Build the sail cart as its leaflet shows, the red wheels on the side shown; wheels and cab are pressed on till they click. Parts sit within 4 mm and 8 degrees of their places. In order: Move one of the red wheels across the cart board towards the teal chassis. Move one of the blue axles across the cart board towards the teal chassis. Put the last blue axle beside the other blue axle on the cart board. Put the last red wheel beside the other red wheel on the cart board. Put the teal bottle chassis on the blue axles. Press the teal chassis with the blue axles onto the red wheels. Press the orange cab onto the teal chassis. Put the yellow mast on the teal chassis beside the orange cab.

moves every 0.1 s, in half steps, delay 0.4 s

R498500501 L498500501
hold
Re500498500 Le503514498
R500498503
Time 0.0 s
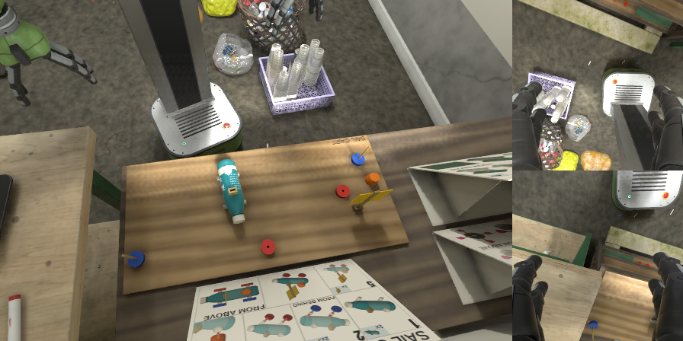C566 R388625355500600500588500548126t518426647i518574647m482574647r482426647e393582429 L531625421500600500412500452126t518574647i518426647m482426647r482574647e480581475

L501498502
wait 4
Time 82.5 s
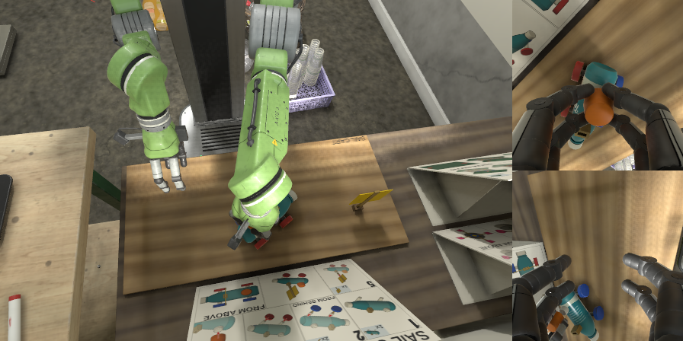C566 R456646308506594467487534593060t518462647i518538646m482538646r482462647e428620395 L504655282500600500415500553008t520512645i518488645m482489645r482513645e511589360

L504514505i502515493m503512495r503486494
L502512503i503515493m503511495r503487494
L501510502t498491496i503514493m503511495r503487494
L501510502i503515493m503512495r503486494
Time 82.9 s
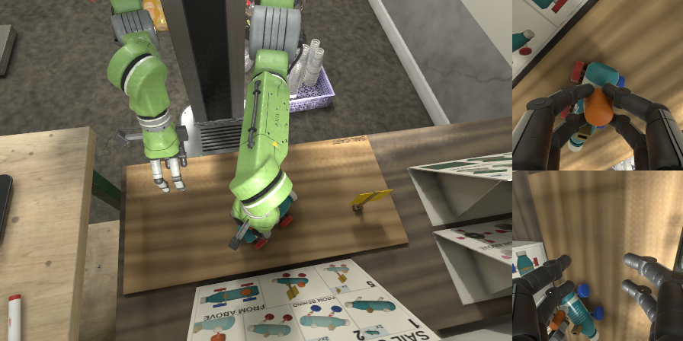C566 R456646308506594467487534593060t518462647i518538646m482538646r482462647e428620395 L504657282500600500415500553008t520512645i518488645m482489645r482512645e511590360

L501512504i503515493m503512495r503486494
L500510503t498490496i503516493m503513495r503486494
L500506503i503516493m503513495r503486494
Li503516493m503513495r503486494
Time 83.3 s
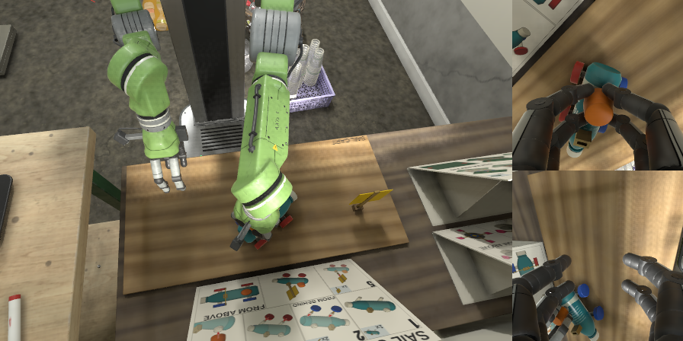C566 R456646308506594467487534593060t518462647i518538646m482538646r482462647e428620395 L505660282500600500415500553008t519512645i518488645m482489645r482512645e511591359

L501504504t498491496i503516492m503513495r503486494
L501500504i503516492m503513495r503486494
L501494504i503516492m503513495r503486494
L500490503i503516492m503513495r503486494
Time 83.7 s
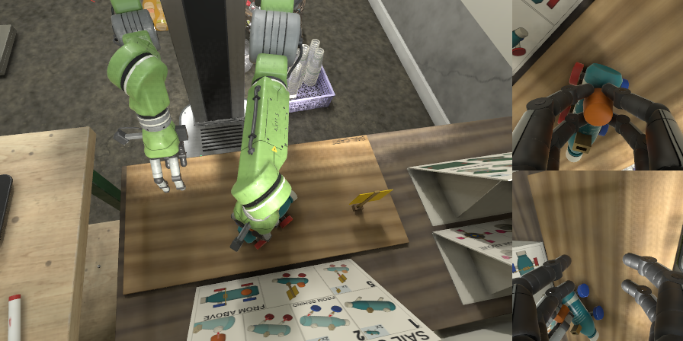C566 R456646309506594466487534593060t518462647i518538646m482538646r482462647e428620395 L505661282500600500415500553008t519512645i518488645m482489645r482512645e511591359

L500488503i503516493m503513495r503486494
Li503516492m503513494r503486493
Li503516492m503513494r503486493
Li503516492m503513495r503486494
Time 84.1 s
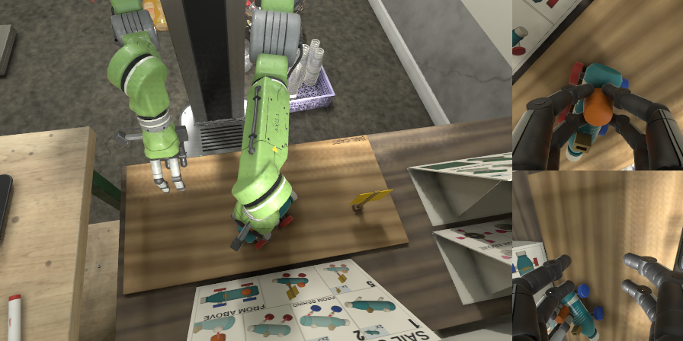C566 R456647308506594467487534593060t518462647i518538646m482538646r482462647e428620395 L505661282500600500415500553008t519512645i518488645m482489645r482512645e511591360

Li503516492m503513495r503486494
Lt498490496i503517492m503513494r503485493
Li503517492m503513494r503485493
L502496506i503517492m503513494r503485493
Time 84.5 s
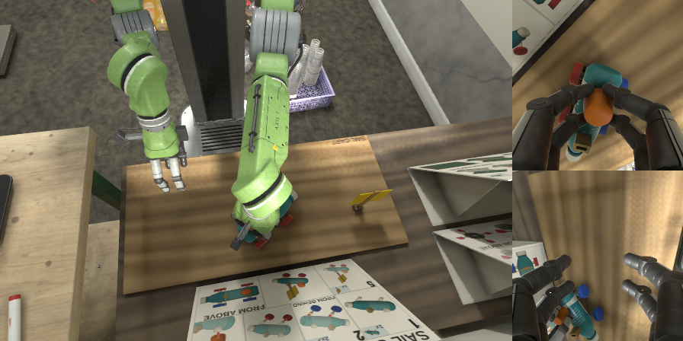C566 R456646308506594466487534593060t518462647i518538646m482538646r482462647e428620395 L505660283500600500415500553008t519512645i518488645m482489645r482512645e511591360

Li503516492m503513495r503485493
Li503516492m503513495r503485493
Li503516492m503513495r503485493
Li503516492m503513495r503486493
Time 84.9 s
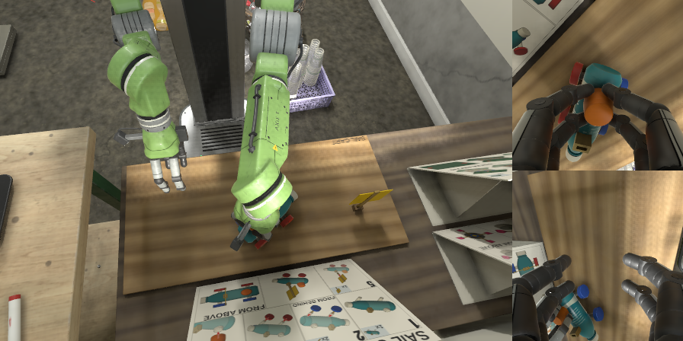C566 R456646308506594467487534593060t518462647i518538646m482538646r482462647e428620395 L505660283500600500415500553008t519512645i518488645m482489645r482512645e511591360

Lt498491496i503516492m503513495r503486493
L500502503i503516492m503512495r503486493
L500504503i503516492m503512495r503486494
L501504502i503516492m503512495r503486494
L501504502t499493497i503513494m503510496r503489495
Lt499498499i501504498m501503499r501496498
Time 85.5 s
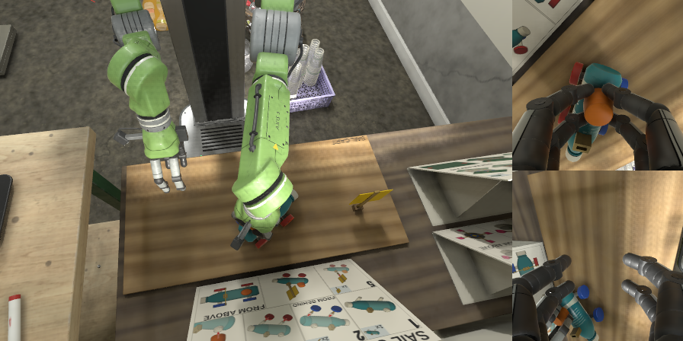C566 R456647308506594467487534593060t518462647i518538646m482538646r482462647e428620395 L505660283500600500415500553008t519512645i518488645m482489645r482512645e511591360

Lt500501500i500499500m500499500r500501500
Lt500501500i500499500r500501500
Lt500502500i500498500m500498500r500502500
Lt499503500i500498500m500497500r500502500
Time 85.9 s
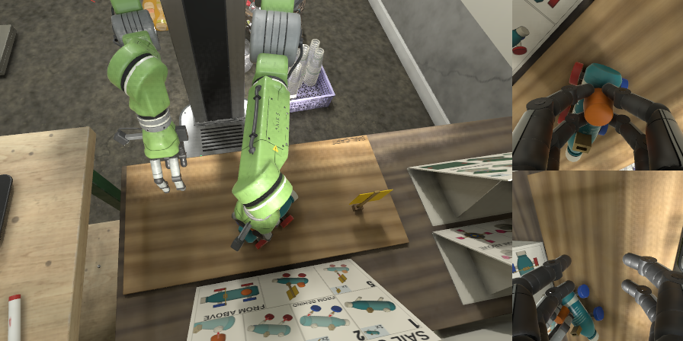C566 R456646308506594467487534593060t518462647i518538646m482538646r482462647e428620395 L505661283500600500415500553008t520512645i518488645m482489645r482513645e511591360

Lt499507500i500494500m500492500r500507500
Lt499515501i500486501m500484501r500515500
Lt499514501i500483501m500482501r500516500
Lt499508501i500489501m500488501r500509501
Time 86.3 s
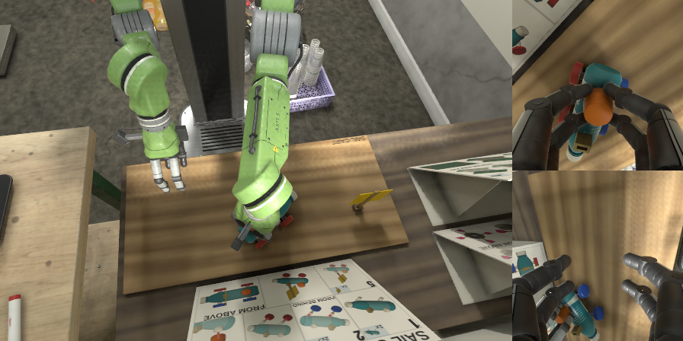C566 R456646308506594467487534593060t518462647i518538646m482538646r482462647e428620395 L505661283500600500415500553012t520514645i518486645m482487645r482515646e511591360

Li500496501m500496501
Lm500501501r500499501
L501496504i500501500
L501482504i500501500
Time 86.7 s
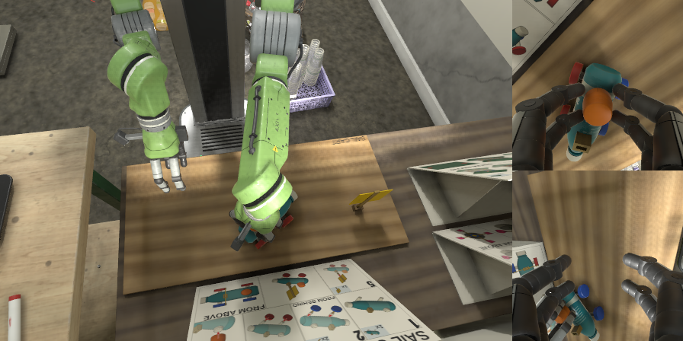C566 R456646308506594467487534593060t518462647i518538646m482538646r482462647e428620395 L505661283500600500415500553037t519527646i518474646m482474646r482527646e511591360

L500462503
L500434503e500476500
L501414504t500499500i500501500m500501500r500499500e499470496
Re502500499 L512410506502504499500t500497500i500505499m500506499r500494499e505460496
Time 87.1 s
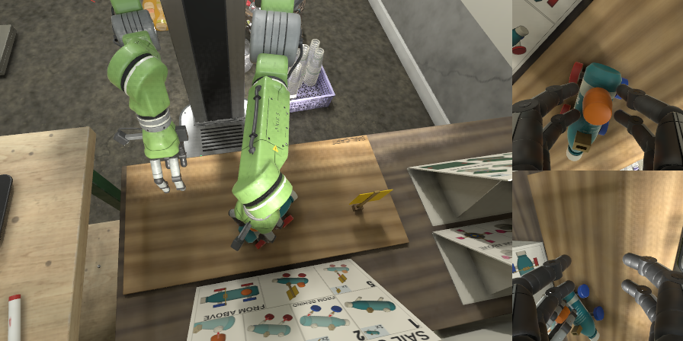C566 R456647308506594467487534593060t518462647i518538646m482538646r482462647e428620395 L505660283500600500415500553043t518529646i518470647m482471647r482529647e511591360

L527422509503508498500t500499500i500501500m500501500r500499500
L555454515503518495500
L580480521507526492500
L595498524508532491500
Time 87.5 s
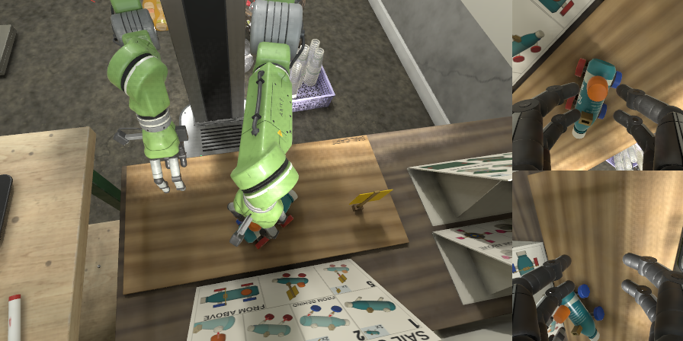C566 R456646308506594466487534593060t518462647i518538646m482538646r482462647e428620395 L506643283501600500416501554040t518528646i518472646m482472647r482528647e512585360

L601504525508534491500r500501500
L602508526507534489500
L601508528505534491500e540528512
Re502502496 L601508528505534491500e537532509
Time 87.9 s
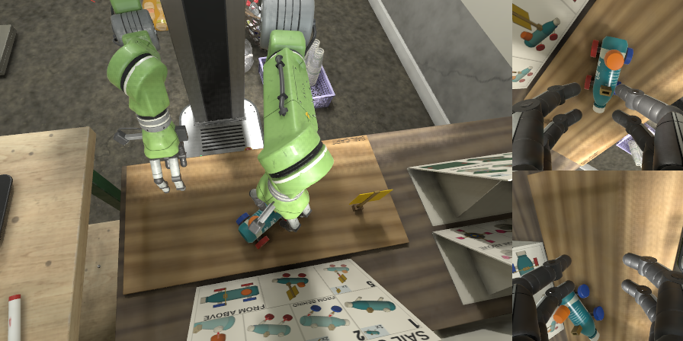C566 R456646308506594467487534593060t518462647i518538646m482538646r482462647e428620395 L522638287506600503427502568040t518528646i518472647m482472647r482527647e518584362

L602506526507534489500
L601506525507534489500
L599508526507534489500
L597508526507532489500
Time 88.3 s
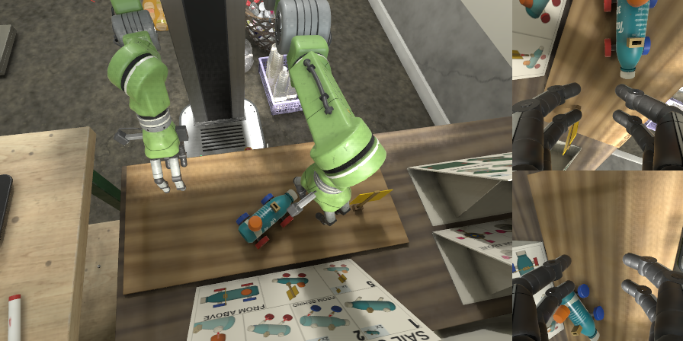C566 R456647308506594467487534593060t518462647i518538646m482538646r482462647e428620395 L545640292513599505447503585040t518528646i518472647m482472647r482528647e526590365

L587506523505530491500
L562504517502522493500
L537500512502514496500
L515498506
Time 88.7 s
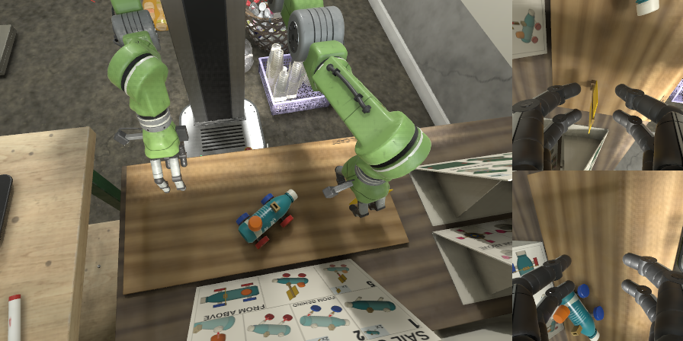C566 R456646308506594467487534593060t518462647i518538646m482538646r482462647e428620395 L567642297522597505471501596040t518528646i518472647m482472647r482528647e534595368

L502498503
hold
hold
hold
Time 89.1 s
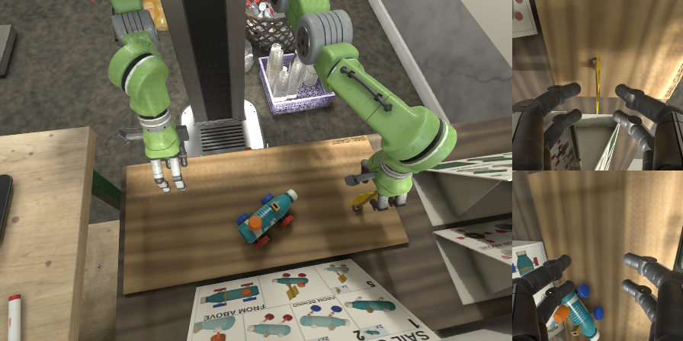C566 R456646308506594466487534593060t518462647i518538646m482538646r482462647e428620395 L577642300525597505483500598040t518528646i518472647m482472647r482528647e538597369

hold
L496498501
hold
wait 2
L501508502
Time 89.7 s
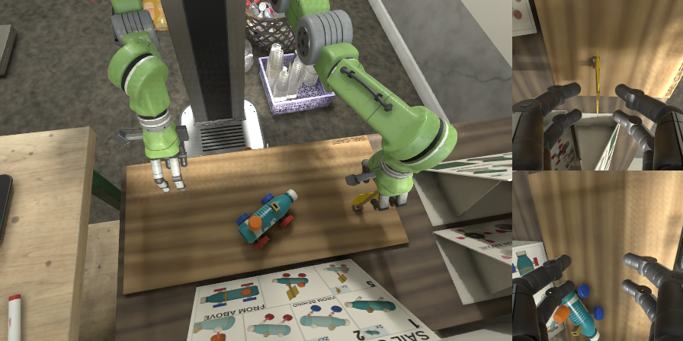C566 R456646308506594466487534593060t518462647i518538646m482538646r482462647e428620395 L577642300525597505482500598040t518528646i518472647m482472647r482528647e538597369

L502520503499502498500t500498500i500503500m500503500r500497500
L508536504t500493500i500505500m500505500r500495500
L512548506t500491500m500505500r500495500
L512544506t500496500i500505500m500505500r500495500
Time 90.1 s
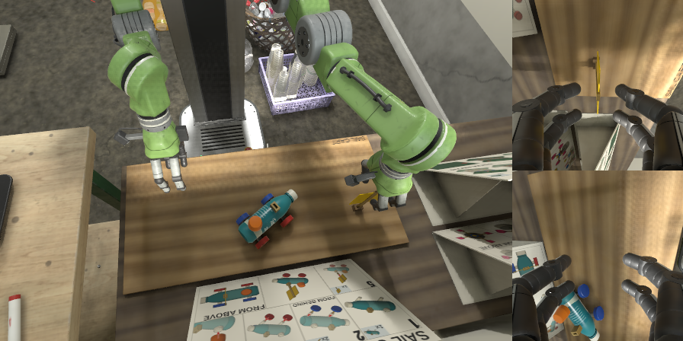C566 R456646308506594467487534593060t518462647i518538646m482538646r482462647e428620395 L577642300525597505482500598040t518528646i518472647m482472647r482528647e538597369

L508534504t500496500i500505500m500505500r500495500
L505522503i500505500m500505500r500495500
L502512503t500497499i500505498m500505498r500495498
Lt500489496i500515494m500516494r500484494
